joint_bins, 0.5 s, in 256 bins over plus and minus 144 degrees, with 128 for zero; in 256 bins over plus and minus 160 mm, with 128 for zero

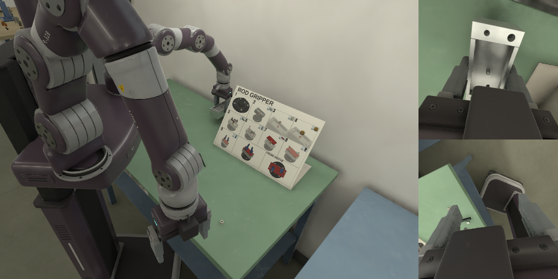R joints 31 12 22 123 0 23 26, 308 -336 1086, 0 0 -100, -84 -54 0, 94. L joints 47 80 7 50 1 42 2, 421 571 874, 0 -1 -100, 76 -65 1, 58. Torso joints 855. Base. Camera 357 -637 1602, 0 79 -62, 100 2 3

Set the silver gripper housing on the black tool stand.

129 128 128 128 128 128 127 255 128 127 128 129 128 128 128 130 128 126 116 130
